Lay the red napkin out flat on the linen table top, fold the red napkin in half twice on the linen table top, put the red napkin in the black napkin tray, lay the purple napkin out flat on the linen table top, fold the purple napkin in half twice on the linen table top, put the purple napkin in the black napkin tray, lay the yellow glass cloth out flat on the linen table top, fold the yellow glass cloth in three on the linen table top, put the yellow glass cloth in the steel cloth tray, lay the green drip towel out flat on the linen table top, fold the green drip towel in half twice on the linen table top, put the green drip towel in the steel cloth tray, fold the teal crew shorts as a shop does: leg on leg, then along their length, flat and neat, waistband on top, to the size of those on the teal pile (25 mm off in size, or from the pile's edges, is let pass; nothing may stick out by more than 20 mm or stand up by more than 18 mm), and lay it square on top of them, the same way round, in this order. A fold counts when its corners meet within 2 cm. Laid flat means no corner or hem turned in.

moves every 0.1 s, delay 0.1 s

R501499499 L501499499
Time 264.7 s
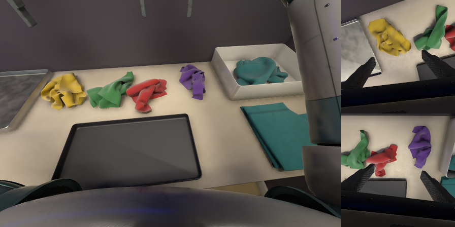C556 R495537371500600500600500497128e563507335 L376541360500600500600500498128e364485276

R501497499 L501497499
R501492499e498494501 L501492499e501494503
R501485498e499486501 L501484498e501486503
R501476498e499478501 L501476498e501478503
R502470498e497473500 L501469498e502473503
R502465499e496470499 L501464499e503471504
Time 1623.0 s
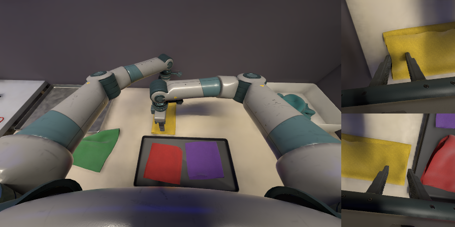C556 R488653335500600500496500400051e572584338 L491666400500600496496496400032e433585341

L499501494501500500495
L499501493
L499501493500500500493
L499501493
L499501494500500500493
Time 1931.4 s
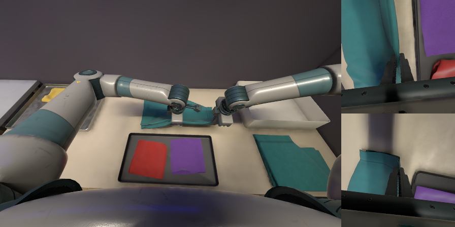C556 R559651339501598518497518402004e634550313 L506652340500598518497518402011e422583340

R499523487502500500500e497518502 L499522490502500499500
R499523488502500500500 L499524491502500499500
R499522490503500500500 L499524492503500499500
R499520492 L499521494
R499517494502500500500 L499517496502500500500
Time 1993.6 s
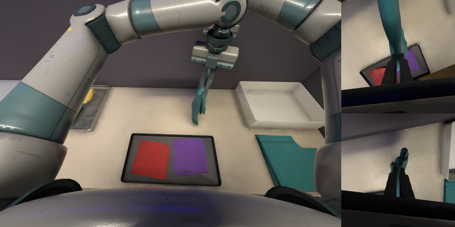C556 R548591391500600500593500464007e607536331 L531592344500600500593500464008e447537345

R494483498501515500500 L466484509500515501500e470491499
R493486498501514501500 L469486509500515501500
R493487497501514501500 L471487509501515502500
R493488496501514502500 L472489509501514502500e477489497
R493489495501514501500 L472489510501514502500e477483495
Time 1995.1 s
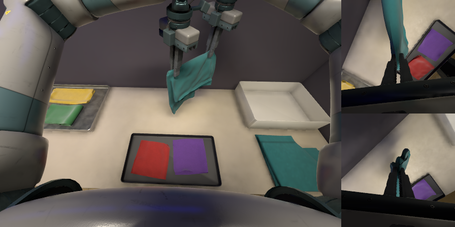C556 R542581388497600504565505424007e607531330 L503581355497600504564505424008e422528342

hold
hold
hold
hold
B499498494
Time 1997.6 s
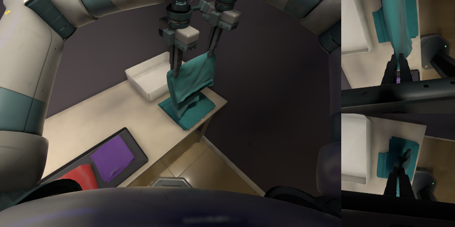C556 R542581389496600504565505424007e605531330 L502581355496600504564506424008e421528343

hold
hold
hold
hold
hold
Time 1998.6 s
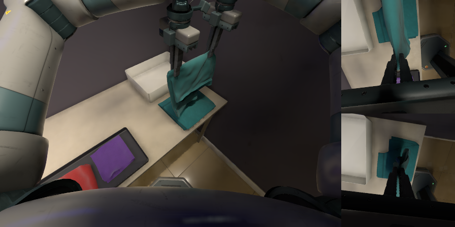C556 R542581388497600504565505424007e607531330 L503581355497600504564505424008e422528342

hold
hold
hold
hold
hold
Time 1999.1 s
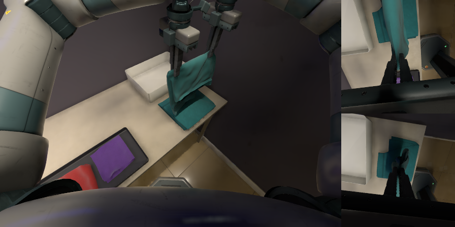C556 R542581388497600504565505424007e607531330 L503581355497600504564505424008e422528342

hold
hold
hold
hold
hold
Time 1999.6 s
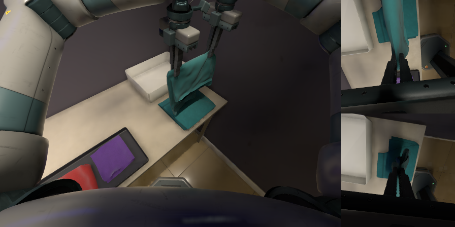C556 R542581388497600504565505424007e607531330 L503581355497600504564505424008e422528342

hold
hold
hold
hold
hold
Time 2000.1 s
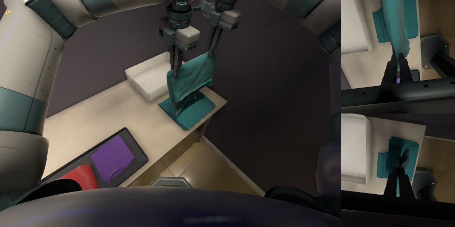C556 R542581388497600504565505424007e607531330 L503581355497600504564505424008e422528342

hold
hold
hold
hold
hold
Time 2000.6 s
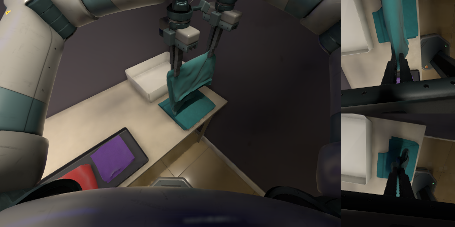C556 R542581388497600504565505424007e607531330 L503581355497600504564505424008e422528342

hold
hold
hold
hold
R497497505501500501500 L498497504501500501500e501496499
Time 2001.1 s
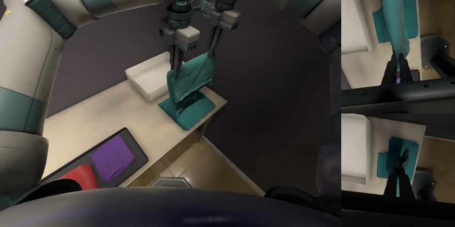C556 R542581388497600504565505424007e607531330 L503581355497600504564505424008e422528342

R495496512502499502500 L496496510502499502500e502489498
R491494523504498503500 L494493519503498503500e503482496
R488492531505498504500 L491492526504498504500
R485492536506498505500 L489491531505497505500
R484492537506498505500 L487492533506497505500
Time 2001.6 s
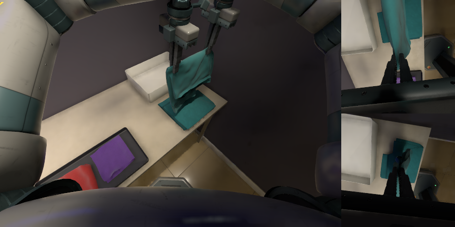C556 R540580395493600507566509425007e603531332 L501580361494600507566509425008e422523341

R482492537507497505500 L486492533507497506500
R481492536507497505500 L484492533507497506500
R479493535508497505500 L481493532507497506500e503493498
R478494534508498506500 L479494532507497506500
R476496534508499506500 L476495531507498506500
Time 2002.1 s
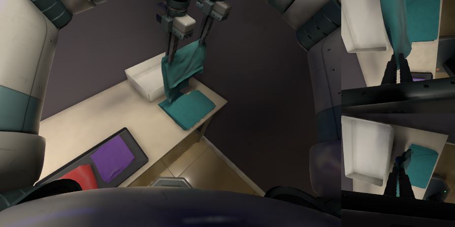C556 R533577410485598514568520429007e594531335 L496577374486598514568520429008e424520340

R473497533508499506500 L475495531507499506500
R472497532508499506500 L473496531507499507500
R471497532508500507500 L471497530508500507500
R471497531508500507500 L471497530508500507500
R471497531508500507500 L471497531508500507500
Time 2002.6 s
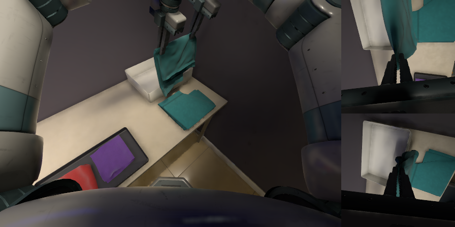C556 R522576425477594523567533433007e583533339 L486576388477595523567532433008e423518340

R472497531508500507500 L471497531507500507500
R474498529507501507500 L471497531507500507500e498499500
R478498525506501505500 L475497526506500506500
R483498519505500504500 L481497520505500505500
R490497510504500503500 L489498511
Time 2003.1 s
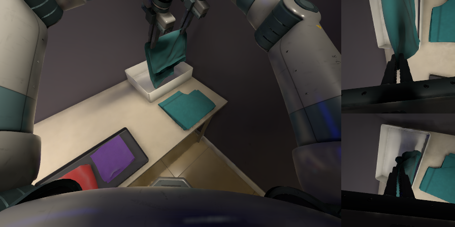C556 R511576437468589531563545436007e570535341 L474576401468589531563545437008e421518339

R496498504 L494498505
R499498500
hold
hold
L500499498
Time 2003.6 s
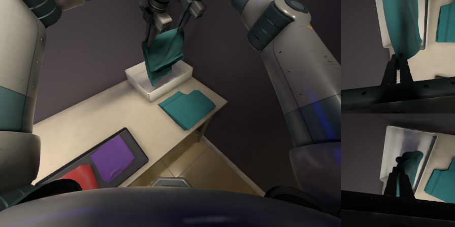C556 R508576441465588534562548438007e567535342 L471575404466588534562548438008e420518339

hold
hold
hold
hold
hold
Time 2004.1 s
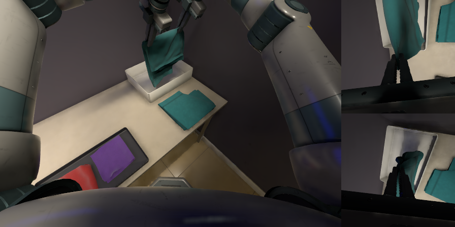C556 R508576441466588534562548438007e567535342 L471575404466588534562548438008e420518339

hold
hold
hold
hold
hold
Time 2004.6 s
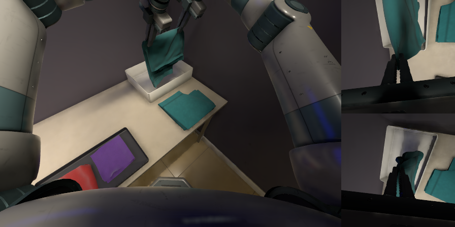C556 R508576441466588534562548438007e567535342 L472575404466588534562548438008e420518339

hold
hold
hold
hold
hold
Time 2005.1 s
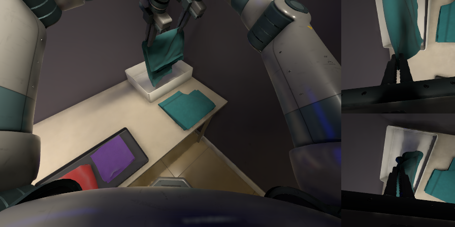C556 R508576441466588534562548438007e567535342 L472575404466588534562548438008e420518339

R500503498 L500503499
R500509498 L499509499
R500518499 L499518499
R500525499 L499525499
R500528499 L500529499
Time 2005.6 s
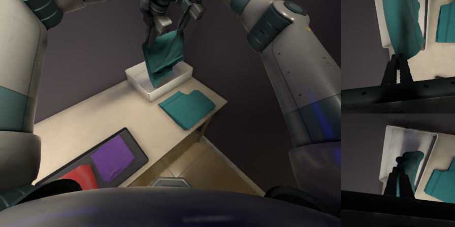C556 R508579441466588534562548438007e568537342 L471578405466588534562548438008e420520340

R501529498 L501529497
R505528493 L504528493
R509526489 L508526489e504514504
R512524485 L511525485
R515522483 L514523483
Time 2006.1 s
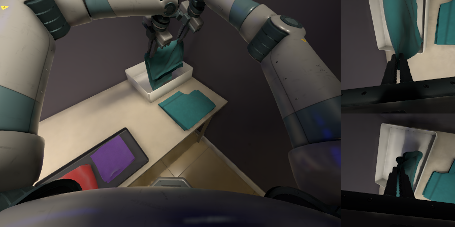C556 R509591440466588534562548438007e573544342 L472590403466588534562548438008e420526341

R515522482 L514522482
R514522482 L513522482
R513523483 L513523483
R513523483 L512523483
R513523483 L513523483
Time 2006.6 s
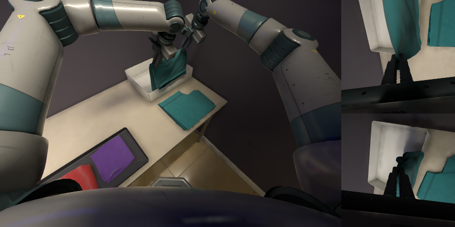C556 R514601434466587534562549438007e586551340 L478601397466588534562548438008e422531343

R513523483 L513523483e512513504
R514523483 L513523483
R514522483 L513523483
R513522483 L513523483
R513522483 L513522483
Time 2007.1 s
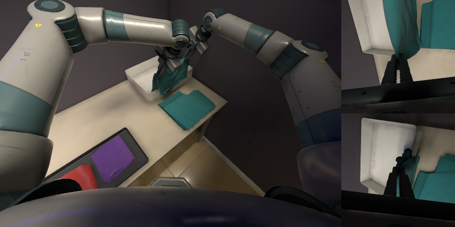C556 R520611427466587534562549438007e596557337 L483611391466588534562548438008e426537344

R511519485 L511519485
R509515487 L508515488
R505508492 L504509493
R502503495
hold
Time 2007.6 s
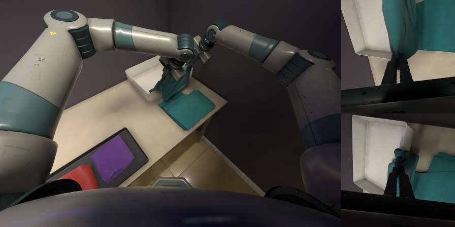C556 R524619422465587534562549438007e603561333 L488619386466588534562548438008e429541345

L499499498
hold
hold
hold
hold
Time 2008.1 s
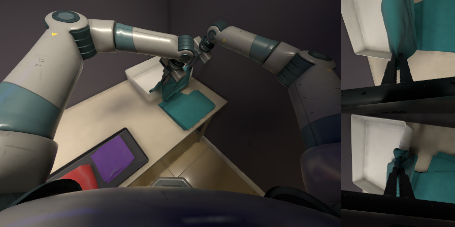C556 R525619422465587534562548438007e603561333 L488619386466588534562548438008e429542345

hold
hold
hold
hold
hold
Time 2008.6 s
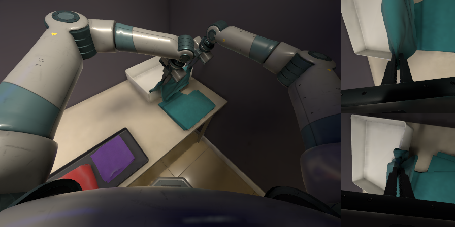C556 R525619422465587534562548438007e603561333 L488619386466588534562548438008e429542345

hold
hold
hold
hold
hold
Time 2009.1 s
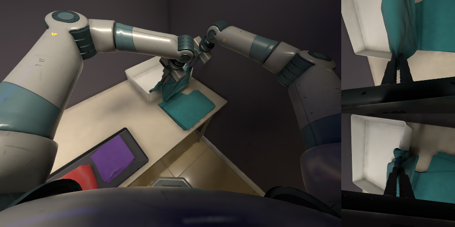C556 R525619422465587534562548438007e603561333 L488619386466588534562548438008e429542345

R500502499 L499502499
R500506499 L499507498
R500512498 L500513498
R500517498 L500518498
R501520497 L501520497e505512501
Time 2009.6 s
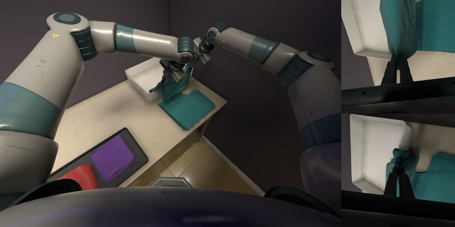C556 R525621422465587534562548438007e603563333 L488621386466588534562548438008e430543346

R502521496 L502520496
R504519494 L505519493
R507517490 L506517490
R509513487 L509514486
R512509485 L511510484
